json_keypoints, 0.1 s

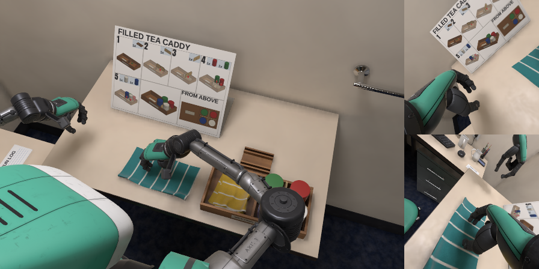R 462 27 42, 0 0 -100, 8 100 0, 44, tips 15 17 124, 24 76 125, 6 77 125, -10 40 66, -22 39 59. L 494 303 129, 1 0 -100, -99 17 -1, 26, tips 15 -26 125, 23 -68 126, 6 -68 125, -10 -40 66, -22 -39 60. Base. Camera -45 -282 1072, 54 17 -82, 30 -95 0
{"right": {"points": [462.1, 27.4, 161.9, 459.3, -4.8, 42.0, 464.2, 59.0, 41.8], "thumb": [15.3, 17.2, 124.1], "index": [23.9, 76.0, 125.4], "middle": [6.4, 76.6, 125.3], "ring": [-10.1, 40.1, 66.1], "little": [-21.6, 39.2, 59.2]}, "left": {"points": [493.4, 303.0, 249.5, 471.2, 306.5, 129.3, 516.9, 298.7, 129.6], "thumb": [15.2, -26.3, 124.6], "index": [23.3, -67.7, 125.5], "middle": [6.4, -67.7, 125.3], "ring": [-9.7, -40.1, 66.2], "little": [-21.5, -39.2, 59.8]}, "base": [0.0, 0.0, 0.000]}

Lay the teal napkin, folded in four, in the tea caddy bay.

{"right": {"points": [463.1, 28.2, 157.5, 460.3, -4.2, 37.6, 465.2, 59.8, 37.4], "thumb": [15.3, 17.1, 124.1], "middle": [6.4, 76.6, 125.2], "ring": [-10.2, 39.6, 65.6], "little": [-21.5, 39.1, 59.2]}, "left": {"points": [493.8, 303.4, 249.0, 471.5, 306.8, 128.9, 517.3, 299.0, 129.2], "thumb": [15.2, -26.4, 124.6], "index": [23.3, -67.9, 125.5], "ring": [-9.7, -40.1, 65.6], "little": [-21.4, -39.2, 59.9]}, "base": [-0.1, 0.1, 0.000]}
